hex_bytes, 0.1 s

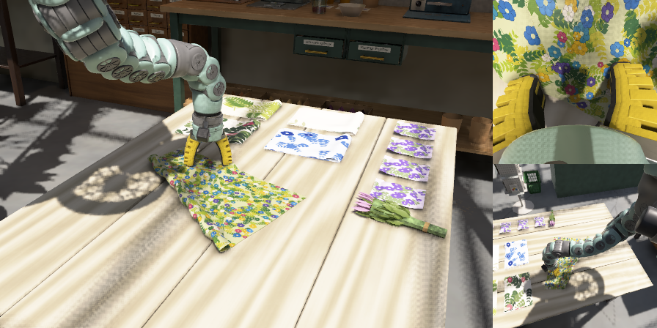R -83 500 1041, -1 100 1, -99 -1 -12, 60. Camera 513, 1 44 90, 100 -2 0

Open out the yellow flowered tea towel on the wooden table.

7FE7FE7F4800800800542
